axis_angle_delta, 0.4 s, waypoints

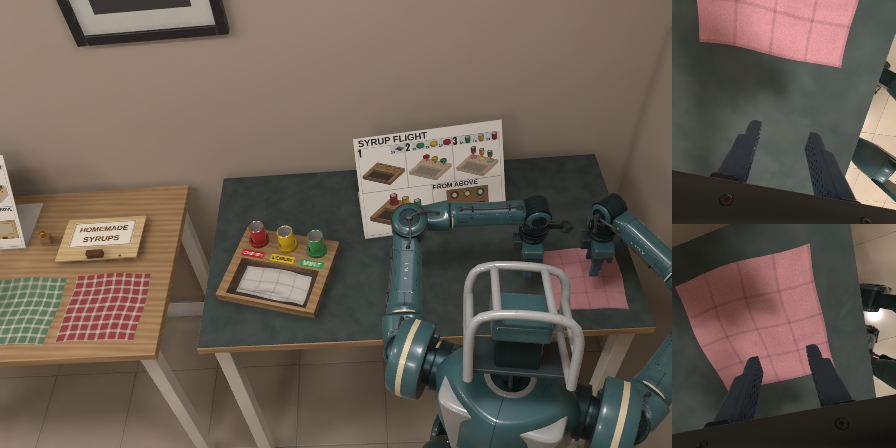R 511 -107 117, 0 0 -100, -95 -32 0, 44. L 456 46 113, 0 0 -100, -95 -31 0, 44. Base. Camera -650 -49 1547, 57 33 -76, 40 -91 -10

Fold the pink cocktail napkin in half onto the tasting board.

right position: 5.8 -6.0 -6.6; rotation: -0.01 -0.07 1.00 2.8
left position: 5.4 -6.3 -6.3; rotation: -0.01 -0.04 1.00 2.7
base: 0.0 0.0 0.0
